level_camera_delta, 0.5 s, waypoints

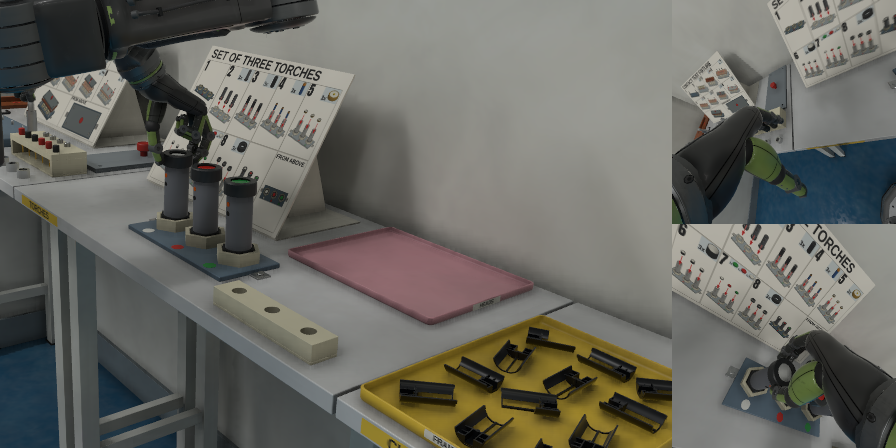R -235 294 1219, -1 100 0, 80 1 60, 40, tips 15 20 124, 24 73 126, 6 76 125, -10 42 57, -22 42 51. L -551 241 1319, 1 100 0, -46 0 -89, 96, tips 15 12 123, 21 -106 124, 4 -106 125, -13 -107 122, -28 -104 102. Base. Camera 422, 2 31 95, 100 -7 0

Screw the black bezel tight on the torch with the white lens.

R500501499498622500485t502517497i499491499m499491498r499501499l501499501 L500500500500500500500 B500500500
